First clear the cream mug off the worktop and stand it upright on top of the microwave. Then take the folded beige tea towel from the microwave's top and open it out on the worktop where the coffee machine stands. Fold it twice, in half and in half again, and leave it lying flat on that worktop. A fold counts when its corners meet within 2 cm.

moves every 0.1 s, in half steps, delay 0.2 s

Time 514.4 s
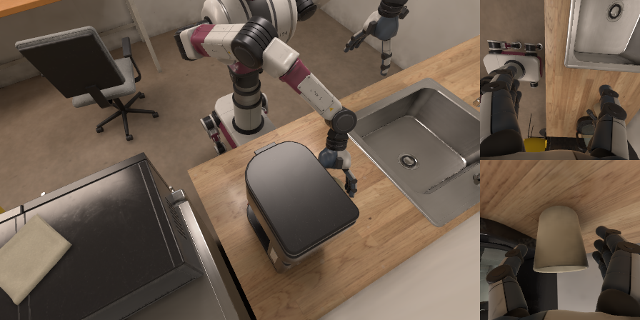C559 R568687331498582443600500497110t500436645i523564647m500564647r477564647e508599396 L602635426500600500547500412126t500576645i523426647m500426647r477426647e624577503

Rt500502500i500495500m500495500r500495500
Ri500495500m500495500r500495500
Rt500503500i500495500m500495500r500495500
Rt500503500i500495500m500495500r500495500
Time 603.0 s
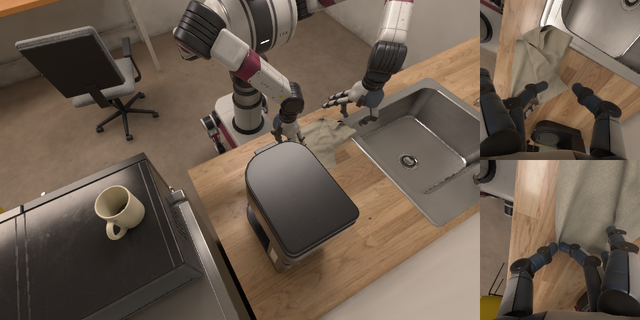C559 R535694383500600499580500440000t500488644i523578645m500505646r477578645e476583386 L592663386500600501575500434038t500529645i523398629m500473646r477398629e611585460

hold
L500500500500502500500
hold
hold
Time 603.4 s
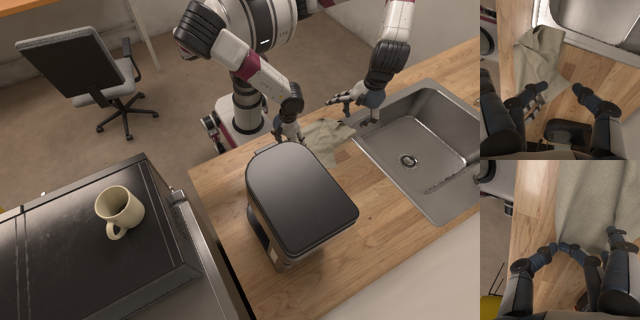C559 R535694383500600499580500440000t500488644i523578645m500505646r477578645e476583386 L592662384500600500565500424038t500529645i523398629m500473646r477398629e611586459

L482536478500510500500
L466572458500522500500t500496499i500501501m500505499r500501501
L458588449500528500500t500499500i500499500m500500501r500499500
L460586449499530499500t500497499i500501501m500505499r500501501
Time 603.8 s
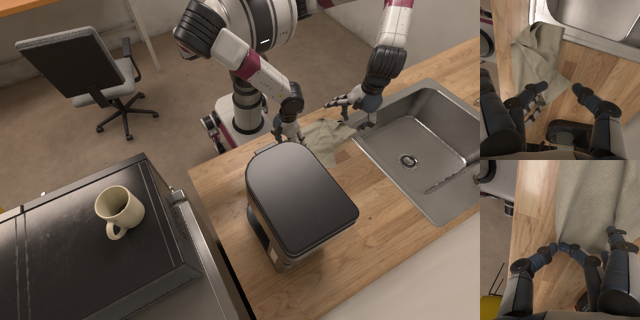C559 R535694384500600499580500440000t500488644i523578645m500505646r477578645e476583386 L590667381500600500561500421038t500529645i523398629m500473646r477398629e611588457

L462584454497528500500t500500501i500500499m500499500r500499500
L464584459497524500500
L477578472499516501500i500498498
L492568488i500496496
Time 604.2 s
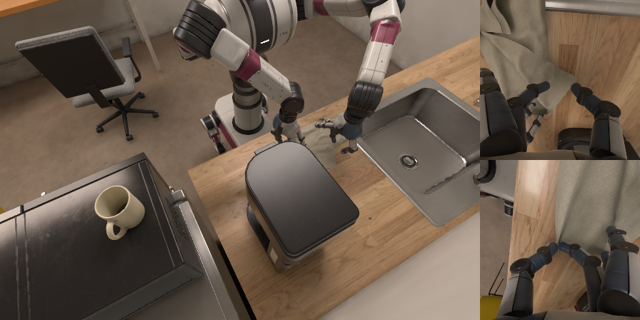C559 R535694384500600499580500440000t500488644i523578645m500505646r477578645e476583386 L581685371500600500543500410034t500527645i523400631m500476646r477397629e605600444

L499550499i500496496
L499536501499500499500
L499520499
L500508500
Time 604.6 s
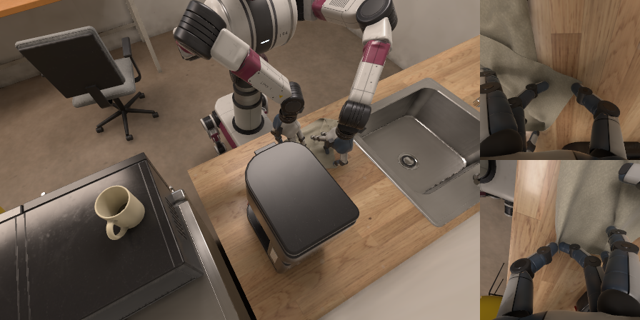C559 R535694383500600499580500440000t500488644i523578645m500505646r477578645e476583386 L579698368500600500539500408035t500528645i523401632m500474646r477399630e602609438

Lt500501500m500500501
hold
Lt500499500i500496497
Lt500495500m500504500
hold
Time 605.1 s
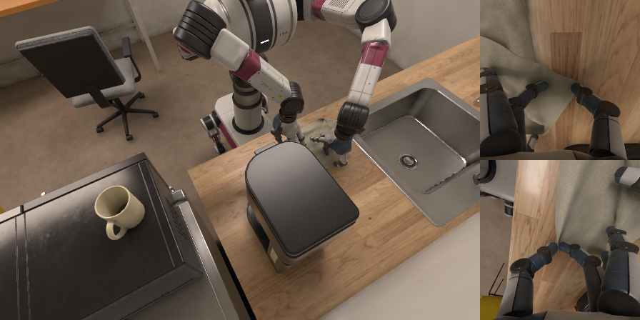C559 R535694384500600499580500440000t500488644i523578645m500505646r477578645e476583386 L579699368500600499539499408035t500527645i523401632m500474646r477399631e602610438

Lm500504500
Lt500495500m500504500
hold
Lt500496501m500503501
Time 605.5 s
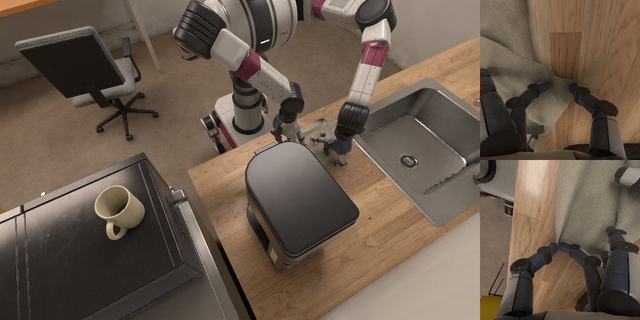C559 R535694384500600499580500440000t500488644i523578645m500505646r477578645e476583386 L579699368500600499539499408028t500523645i523398629m500478646r477399631e602610438

Lt500496501m500503501
Lt500496501m500503501
Lt500495500m500504500
Lt500495500m500505500
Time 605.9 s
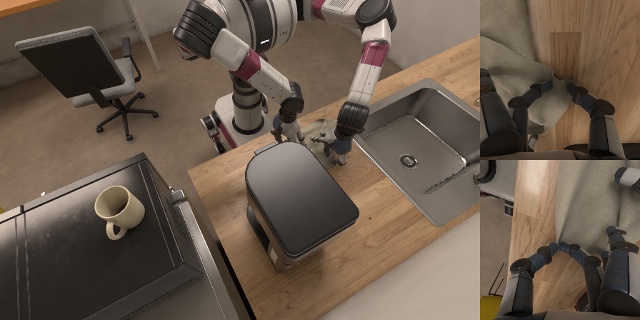C559 R535694384500600499580500440000t500488644i523578645m500505646r477578645e476583386 L579699368500600499539499408020t500519645i523397629m500481646r477399631e602610438

Lt500495500
Lt500495500m500504500
Lt500496500m500504500
Lt500496500m500504500
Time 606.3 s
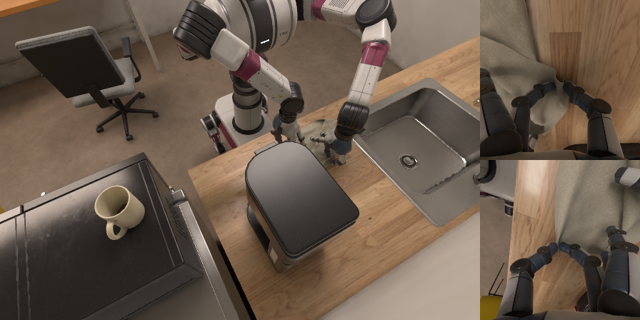C559 R535694384500600499580500440000t500488644i523578645m500505646r477578645e476583386 L579699368500600499539499408010t500514645i523397629m500486646r477399631e602610438

Lt500496501m500504501
Lm500503501
Lt500497501m500504501
Lt500501500m500505500
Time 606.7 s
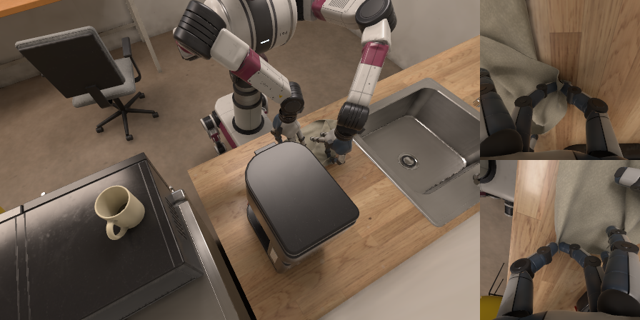C559 R535694384500600499580500440000t500488644i523578645m500505646r477578645e476583386 L579699368500600499539499408001t500509645i523397629m500490646r477399631e602610438

Lt500499499m500502499
Lt500492497i500502502m500511495r500500499
Lt500486494i500505505m500519490r500503503
Lt500482492i500506505m500525487r500506505
L501492507i500507505r500507505
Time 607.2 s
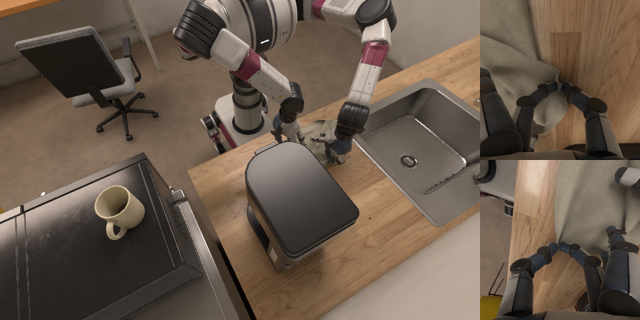C559 R535694384500600499580500440000t500488644i523578645m500505646r477578645e476583386 L579699368500600499539499408000t500509645i523398629m500491647r477399631e602610438

L503468511t500483492i500506505r500507505
L504448513i500507505r500506505
L505442514i500507504r500507504
L504460510i500506504
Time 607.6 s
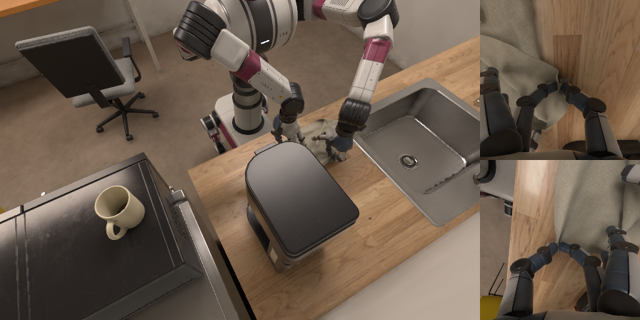C559 R535694383500600500580500440000t500488644i523578645m500505646r477578645e476583386 L580696369500600500539500408000t500508645i523405635m500491647r477407637e603608439

Li500507504r500501501
L500498500i500507504
hold
Li500505502
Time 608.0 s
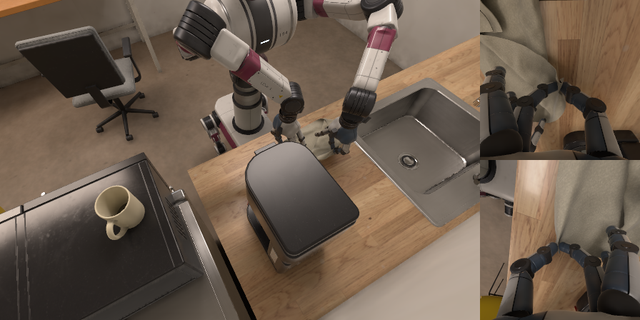C559 R535694383500600500580500440000t500488644i523578645m500505646r477578645e476583386 L580688371500600500539500408000t500508645i523414641m500491647r477416643e604603442

Li500504502r500498499
Li500504502
hold
hold
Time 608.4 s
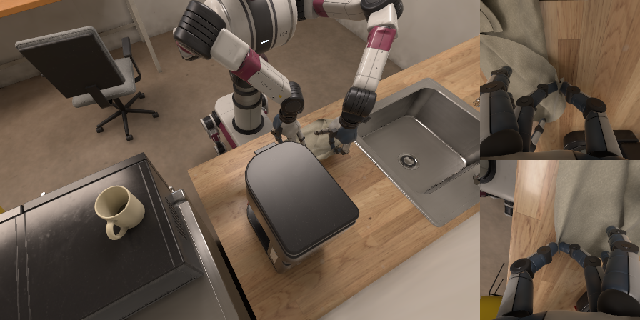C559 R535694383500600499580500440000t500488644i523578645m500505646r477578645e476583386 L580688371500600500539500408000t500508645i523420644m500491647r477412641e604603442

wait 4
R497476500500486500500 L505482509500494500500
R496450498501470501500 L512464519500490500500
R496438501501464501500 L512454527500490500500
R497440503500464500500 L510456531500490500500
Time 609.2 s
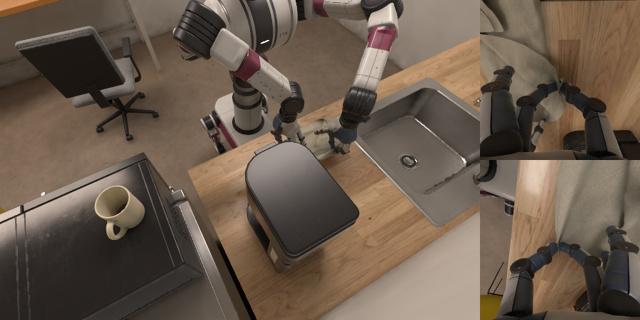C559 R535694383500600500581500441000t500488644i523578645m500505646r477578645e475582386 L580687371500600500539500408000t500508645i523422645m500491647r477411640e605602443

R496440501500464500500 L509454533500490500500e510458534
R494438503501464501500 L506452536501488501500
R494436505501464501500e465492500 L503448538501488501500
R496436507500464500500t500515493e466492502 L505448540503490500500
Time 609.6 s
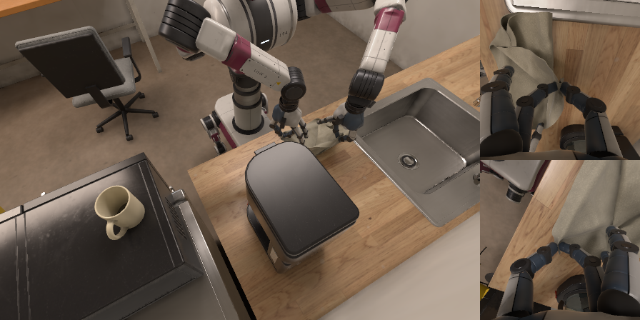C559 R534679384500600500594500467000t500488644i523578645m500505646r477578645e467578387 L583677378500600499547499412000t500508645i523422645m500491647r477411640e608594450

R496432507500466500500e470488506 L502444542501488499500
R494430511501466501500e471486508 L499440548500486500500
R493428515500466500500e473486509 L496438556501488501500
R492428518500468500500e474486511 L494438561501488501500
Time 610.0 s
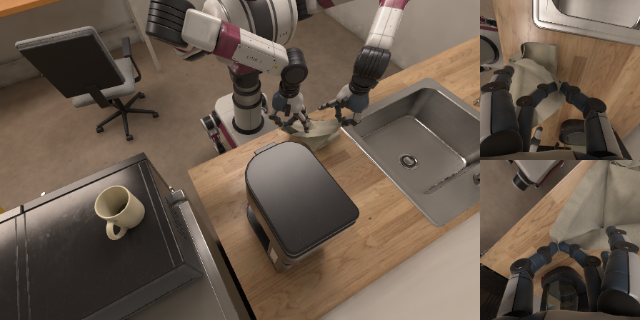C559 R533665385500600500600500493000t500488644i523578645m500505646r477578645e459576388 L584665387500600500555500417000t500508645i523422645m500491647r477411640e610585459

R491430520501468501500 L490438562503488500500
R488432522501470501500 L487438562503488500500
R485434525500470500500 L484442565500486500500
R487438527500470500500 L483446566500486500500
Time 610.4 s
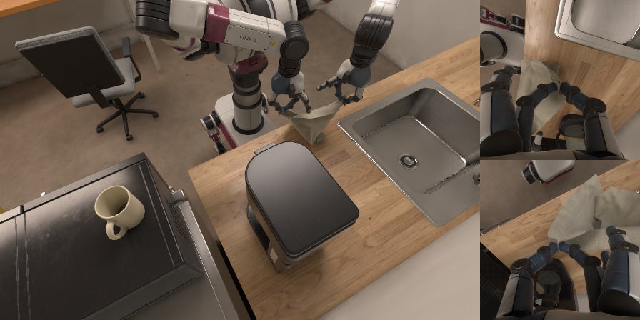C559 R531649389500600500598500518000t500488644i523578645m500505646r477578645e454573390 L582652399500600499563500422000t500508645i523422645m500491647r477411640e612576472

R485444528501476501500 L480450566503488500500
R485450531501484501500e484490512 L479456562503488500500e507488548
R484454532500490500500e483490514 L477462560503488500500e522506540
R482458536500492500500e483488516 L476466562501488501500e529516533
